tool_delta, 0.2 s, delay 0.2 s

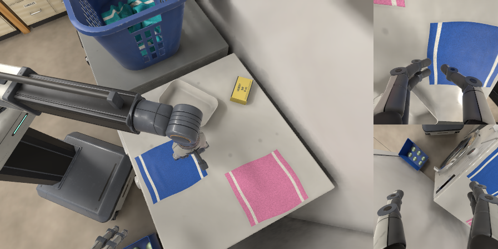R -214 484 -139, 0 100 0, 33 0 95, 126, tips 0 -75 146, 12 74 147, -12 74 147. L -30 608 142, 0 100 0, -89 0 -46, 18, tips 0 18 145, 12 -17 146, -12 -17 146. Camera 1508, -7 93 36, 100 7 0

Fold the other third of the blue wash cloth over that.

R500500500 L501501505500500500501t500501500i500500500m500499500
